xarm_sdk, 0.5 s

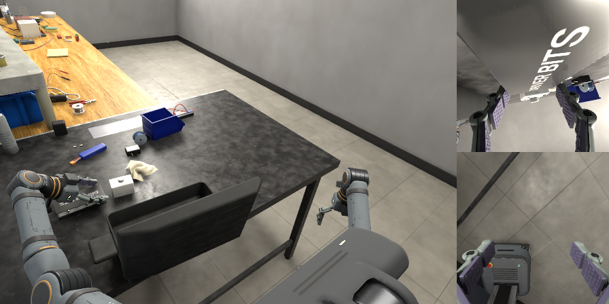R 642 -216 740, 0 0 -100, 0 -100 0, 106. L 551 621 835, 66 -42 -62, 63 75 17, 70. Camera -96 154 1542, 81 5 -59, 12 -99 8
right.set_servo_cartesian([641.6, -215.9, 740.3, 179.9, 0.1, 0.0])
right.set_gripper_position(850)
left.set_servo_cartesian([551.0, 620.7, 835.1, 164.6, 49.9, 128.1])
left.set_gripper_position(561)

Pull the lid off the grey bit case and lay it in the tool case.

right.set_servo_cartesian([641.6, -215.7, 740.2, 179.9, 0.0, 0.0])
left.set_servo_cartesian([532.7, 593.6, 859.9, 163.1, 46.2, 119.3])
left.set_gripper_position(464)
